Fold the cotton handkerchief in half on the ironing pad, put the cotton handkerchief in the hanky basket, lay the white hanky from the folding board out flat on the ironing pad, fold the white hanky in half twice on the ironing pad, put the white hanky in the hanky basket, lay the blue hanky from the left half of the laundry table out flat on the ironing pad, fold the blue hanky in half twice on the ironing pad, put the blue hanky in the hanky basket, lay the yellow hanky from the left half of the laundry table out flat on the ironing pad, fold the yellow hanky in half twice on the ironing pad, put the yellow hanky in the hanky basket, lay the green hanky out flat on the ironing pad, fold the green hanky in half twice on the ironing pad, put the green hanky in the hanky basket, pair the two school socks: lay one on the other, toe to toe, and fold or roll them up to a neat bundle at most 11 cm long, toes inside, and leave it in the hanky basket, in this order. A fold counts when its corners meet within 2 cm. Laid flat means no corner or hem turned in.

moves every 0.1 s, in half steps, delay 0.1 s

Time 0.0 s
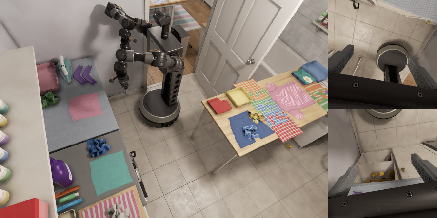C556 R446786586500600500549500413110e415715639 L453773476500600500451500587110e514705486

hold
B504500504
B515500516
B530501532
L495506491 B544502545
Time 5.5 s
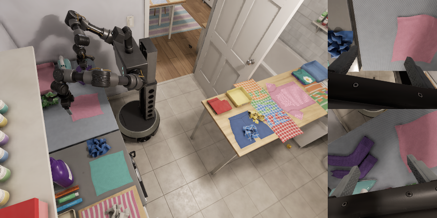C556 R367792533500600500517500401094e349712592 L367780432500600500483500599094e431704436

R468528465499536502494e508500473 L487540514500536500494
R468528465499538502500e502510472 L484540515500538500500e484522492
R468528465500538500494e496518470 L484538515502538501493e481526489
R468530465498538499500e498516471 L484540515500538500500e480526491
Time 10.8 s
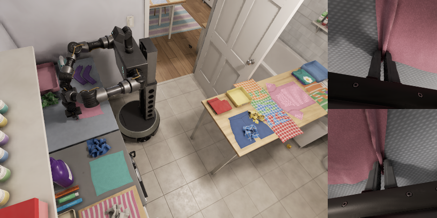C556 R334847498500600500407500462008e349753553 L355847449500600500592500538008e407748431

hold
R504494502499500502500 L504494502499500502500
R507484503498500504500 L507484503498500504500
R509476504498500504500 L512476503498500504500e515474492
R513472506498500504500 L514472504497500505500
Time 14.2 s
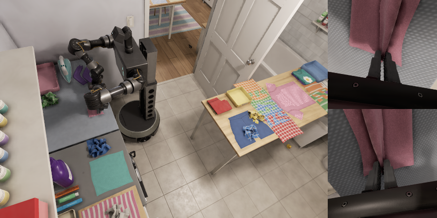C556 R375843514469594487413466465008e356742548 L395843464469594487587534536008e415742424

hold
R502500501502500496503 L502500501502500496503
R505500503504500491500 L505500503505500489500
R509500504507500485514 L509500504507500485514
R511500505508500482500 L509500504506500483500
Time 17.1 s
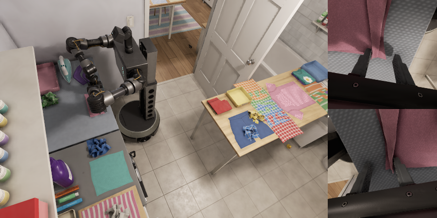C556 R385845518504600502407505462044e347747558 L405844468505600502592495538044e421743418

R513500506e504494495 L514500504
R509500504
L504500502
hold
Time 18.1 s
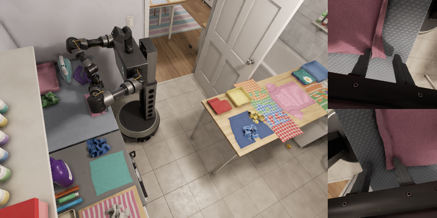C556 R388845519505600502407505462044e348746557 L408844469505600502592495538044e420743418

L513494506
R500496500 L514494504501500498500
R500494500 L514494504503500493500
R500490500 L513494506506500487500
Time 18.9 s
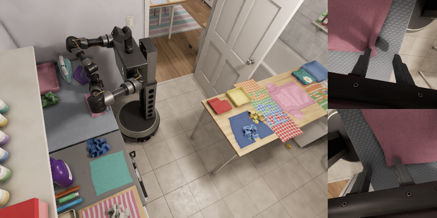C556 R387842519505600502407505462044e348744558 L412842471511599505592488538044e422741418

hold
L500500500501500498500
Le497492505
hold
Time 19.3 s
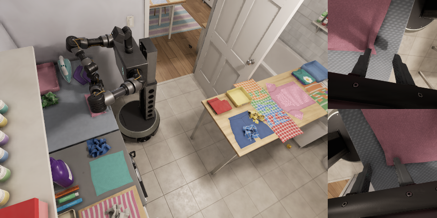C556 R387842519505600502407505462044e348744558 L413842471511599505592488538044e422741418

hold
hold
R500478500 L502478496
R498456499 L504456491
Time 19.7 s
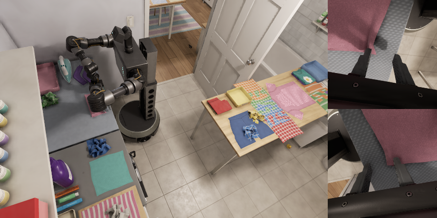C556 R387842519505600502407505462044e348744558 L413842471511599505592488538044e421740418

R491432505500506500500 L505434480499500502500
R482422509499512502500 L505426465498500504500
R462422515499524502500 L499430445497500505500
R446430521501532503500 L494442427497500507500
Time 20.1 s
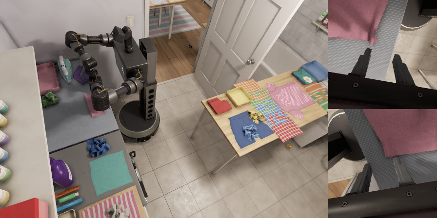C556 R386829520504600502406505466044e348735563 L413830466510599504592489538044e431731416

R438436524500538504500 L490450418497500507500
R437440526500538504500 L489454420495500506500e577480476
R442444524498536504500 L491458425494500508500e569484484
R450450523498530504500e503464550 L493460435496500509500e561490487
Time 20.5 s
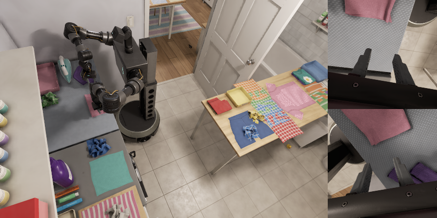C556 R374816525502600501400502491044e346726576 L412819451505600503592495538044e448725409

R461462517501522503500e508464535 L494470451497500505500
R473474510501516503500e510470520 L496480465498500504500
R487488505 L498492481
hold
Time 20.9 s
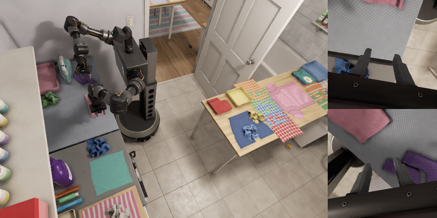C556 R366807528500600500400500508044e347719584 L410812440500600501593499538044e458724406

L500500500498500499500
R500500500500500500500
hold
L496506509500500500493
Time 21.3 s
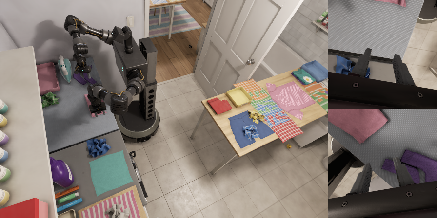C556 R365807529500600500400500509044e347718585 L410812439500600500593500538044e459724406

L491518524
L484532543500500500481
L479544559
L477550569500500500488
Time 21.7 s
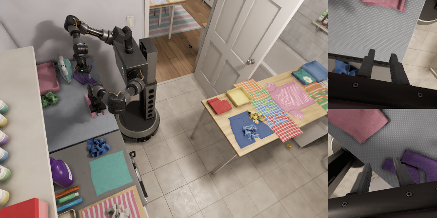C556 R365807529500600500400500509044e347718585 L408817445500600500592500538025e449726409

L479552569
L477552569502500501487e415520535
L478556567
L487562556
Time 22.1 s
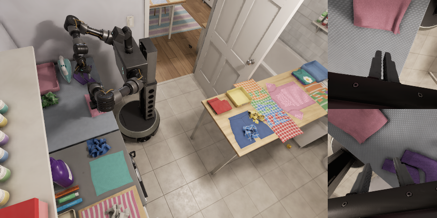C556 R365807529500600500400500509044e347718585 L404826458501600500593499538000e435729414

L498564537499500502500
L504560520
L507546508
L507530503
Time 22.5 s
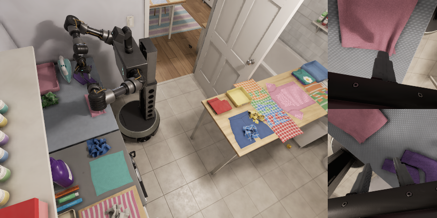C556 R365807529500600500400500509044e347718585 L403840466500600500592500538000e422740419

L507518503
L509512504
L511510505
L511510505
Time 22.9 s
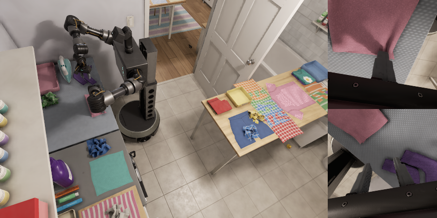C556 R365807529500600500400500509044e347718585 L404844467500600500592500538000e421742418

L509512504
L507510503
hold
L500502500
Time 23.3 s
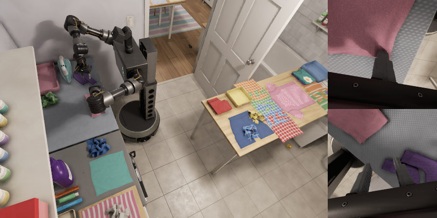C556 R365807529500600500400500509044e347718585 L406846468500600500592500538000e420744419

hold
R500500500
hold
hold
hold
L500504500
L500506500
L500506500
L500508500
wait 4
L500502500
L500494500e502488501
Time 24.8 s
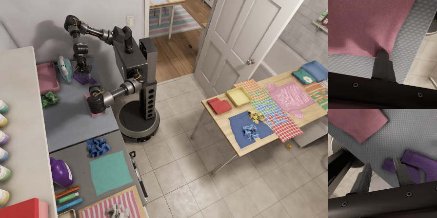C556 R365807529500600500400500509044e347718585 L406846468500600500592500538000e420744419

L500480500e505476503
L501466498500500500514e513468501
L503458495500500500507e521464497
L501454487500500500510e530460492
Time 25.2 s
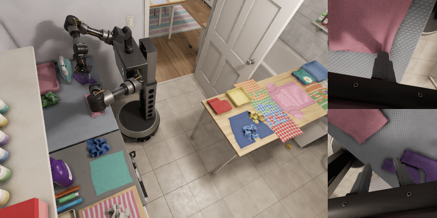C556 R365807529500600500400500509044e347718585 L406842468500600500592500538000e421740419

L501438478
L503426470501500498507
L504426458
L507434446500500500511
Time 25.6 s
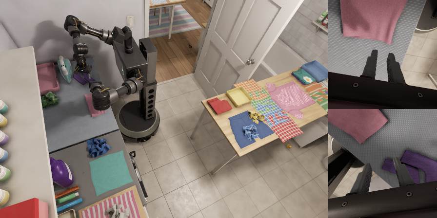C556 R365807529500600500400500509044e347718585 L406828463500600500593500538020e430730416

L508440435
L507442433500500500509
L508448435e572478483
L507456443498500499504
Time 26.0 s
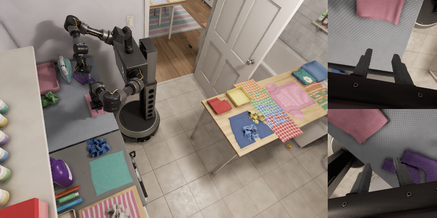C556 R365807528500600500400500509044e347718585 L408815448500600501593500538040e451723409

L503466460
L504478473
L500488485
L501496494
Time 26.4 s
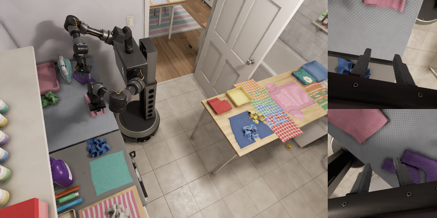C556 R365807529500600500400500509044e347718585 L409810442500600500593500538044e457722408

L500498500500500500500
hold
hold
L500500500 B500500504
B500500516
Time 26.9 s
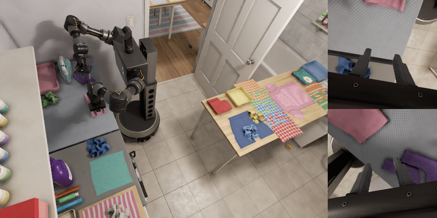C556 R365807529500600500400500509044e347718585 L409809441500600500592500538044e457722408

B500500534
L504502497 B500500549
R505498496 B500500560
L504500498 B500500566
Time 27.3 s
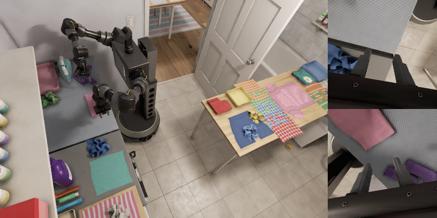C556 R370807515500600500400500495044e344718568 L425810434500600500586500550044e478722408

R501500498 B500500565
B500500559
B500500548
B500500534
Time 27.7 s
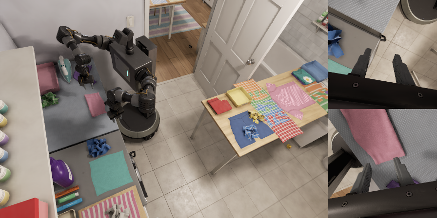C556 R378807499500600500402500479044e344718549 L446809428500600500577500564044e499722410

R497500503 B500500518
hold
L496500501
hold
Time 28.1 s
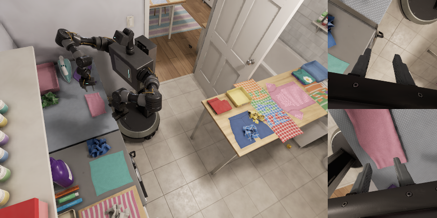C556 R380807495500600500403500475044e344718541 L451809428500600500574500567044e508722413

L499500501
hold
hold
hold
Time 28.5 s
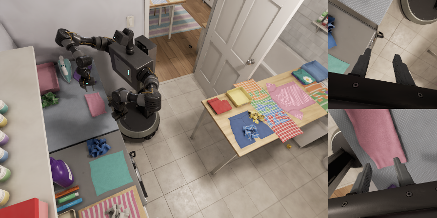C556 R380807495500600500403500475044e344718541 L451809428500600500574500567044e508722413

hold
E488501
E463501
E435500
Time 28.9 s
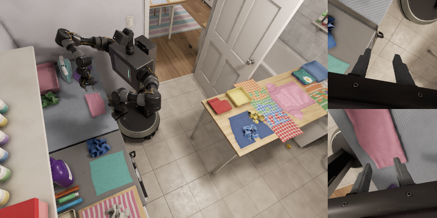C556 R380807495500600500403500475044e344718541 L451809428500600500574500567044e508722413

E420500
E426500
E452500
hold
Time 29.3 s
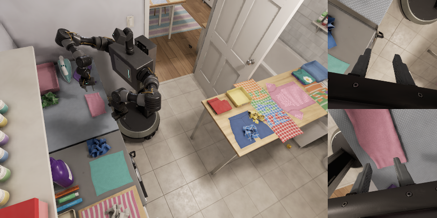C556 R380807495500600500403500475044e344718541 L451809428500600500574500567044e508722413

hold
hold
hold
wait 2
R498504504500508500500
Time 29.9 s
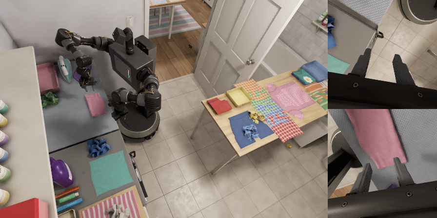C556 R380807495500600500403500475044e344718541 L451809428500600500574500567044e508722413

R496510505497518501500
R494516508497528501500
R493520510497534501500
R493522512497536501500
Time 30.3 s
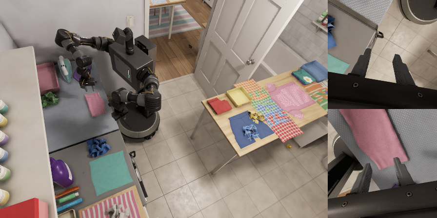C556 R380809496499600499401499486044e343720542 L451809428500600500574500567044e508722413

R491522511497538501500
R491522511497540501500
R492520510497538501500
R493520510497538501500
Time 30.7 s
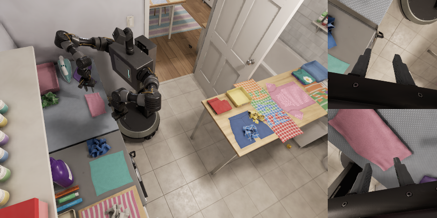C556 R378814498498600497401498517044e340724543 L451809428500600500574500567044e508722413

R493520512497536501500
R493522512497536501500
R491520511497538501500e496508500
R493522512497538501500
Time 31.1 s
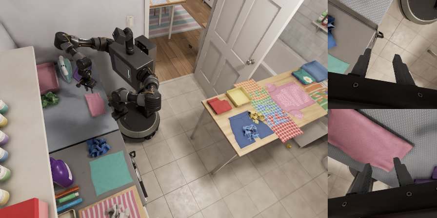C556 R376818500497600496408498539044e338727543 L451809428500600500574500567044e508722413

R493520512497538501500
R493520510497536501500
R491520511499536502500
R491522511497538501500
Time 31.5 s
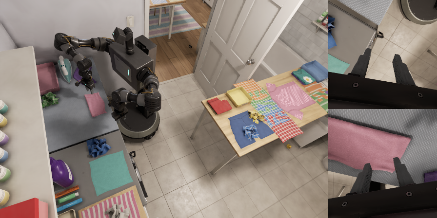C556 R375823503494600496424499565044e336730543 L451809428500600500574500567044e508722413

R491522511497538501500
R493524512497538503500
R493524512497538503506e502502494
R493528512497536501500e504500495
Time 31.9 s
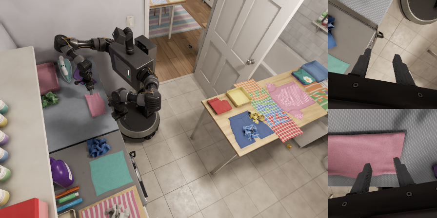C556 R373827505492600496442499581044e335733542 L451809428500600500574500567044e508722413

R493532512497534501500e498516495
R493548510500524500500e492540488
R494560508500512500500e491552485
R495556507e495546485
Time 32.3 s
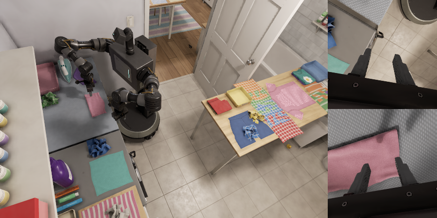C556 R372834507491599496462500592050e335736541 L451809428500600500574500567044e508722413

R498542504
R502526501
R504520502
R500516500
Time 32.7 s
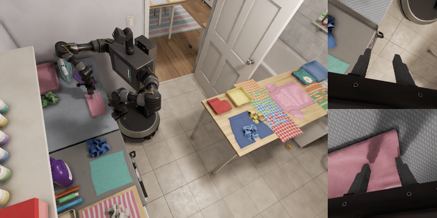C556 R371844508490599496464500593050e334744539 L451809428500600500574500567044e508722413

R500514500500502500500
R500510500
R500506500
hold
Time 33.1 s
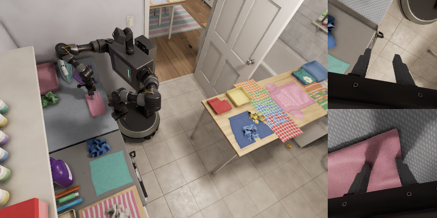C556 R371846508490599497464500593050e334747538 L451809428500600500574500567044e508722413

hold
hold
R501504498498500499497
R502504494
R503504493
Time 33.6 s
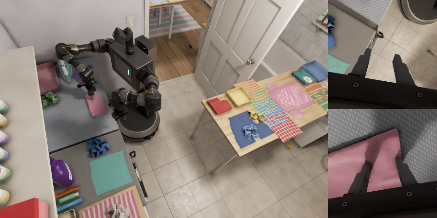C556 R371846508490599496464500593049e334747538 L451809428500600500574500567044e508722413

R504504491500500500497
R504504491
R504504491498500499497
R501504492
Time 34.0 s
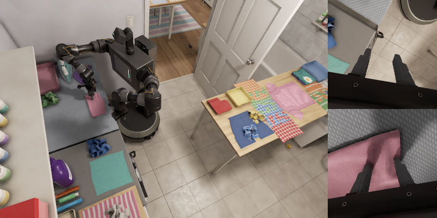C556 R372846506490599497464499593042e335747536 L451809428500600500574500567044e508722413

R501504492498500499497
R503504493
R503504493500500500497
R503504493
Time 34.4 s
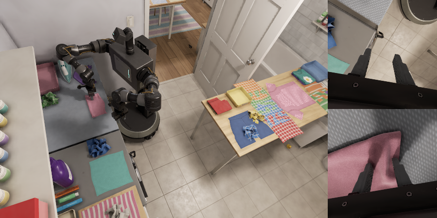C556 R372846505490599497464500593036e335747535 L451809428500600500574500567044e508722413

R503504493498500499497
hold
R501504498498500499497
R501504498500500500500
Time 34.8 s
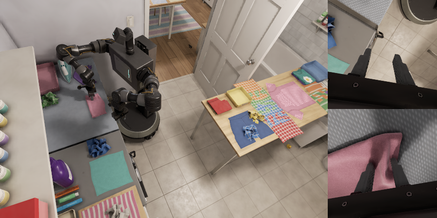C556 R373846504490599496464500593031e336747535 L451809428500600500574500567044e508722413

R501506498500500500497
hold
R498504499498500499497
hold
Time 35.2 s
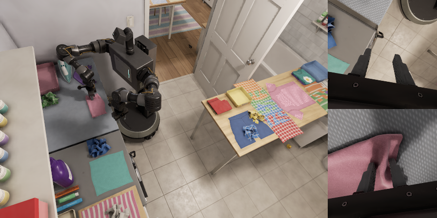C556 R373846504490599497464500593025e336747534 L451809428500600500574500567044e508722413

R500504500500500500497
hold
R500506500500500500497
hold
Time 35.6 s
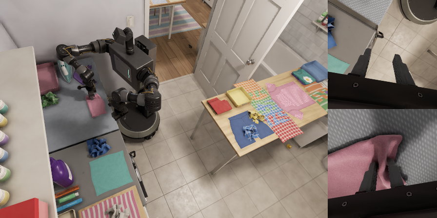C556 R373846504490599497464499593020e336747534 L451809428500600500574500567044e508722413

R500504500498500499497
hold
R501506498500500500497
hold
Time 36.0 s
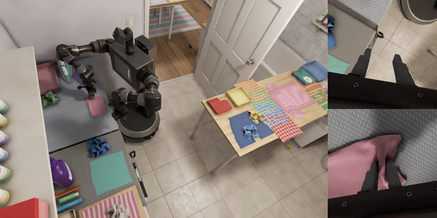C556 R373846504490599496464500593014e336747535 L451809428500600500574500567044e508722413

R500504500500500500497
hold
R498506499498500499497
hold
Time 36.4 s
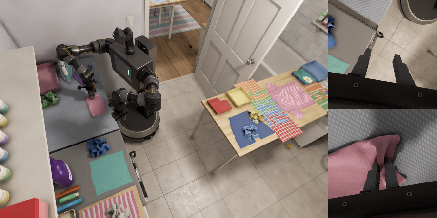C556 R373846504490599497464500593010e336747534 L451809428500600500574500567044e508722413

hold
hold
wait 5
R502490496
R504474491
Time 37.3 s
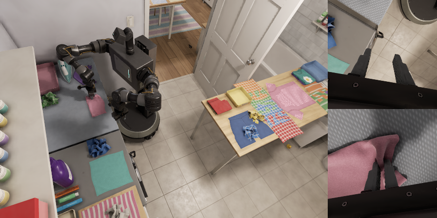C556 R373846504490599496464500593009e336747535 L451809428500600500574500567044e508722413

R506454485500500500497
R507442483
R508434482
R508434482e517444505
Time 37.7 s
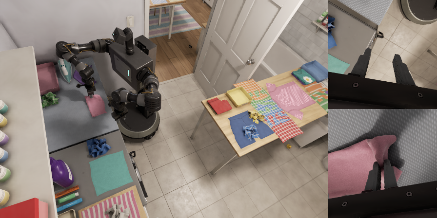C556 R374836501490599496464500593008e337741535 L451809428500600500574500567044e508722413

R504434484e518444510
R500436489e513448516
R496434494e511444524
R490432498e517432531
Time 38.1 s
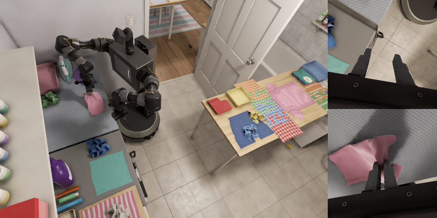C556 R375823498490599496464500593008e340730537 L451810428500600500574500567044e508722413

R486432503e515434537
R485436505e510448537
R485436505
R483434504
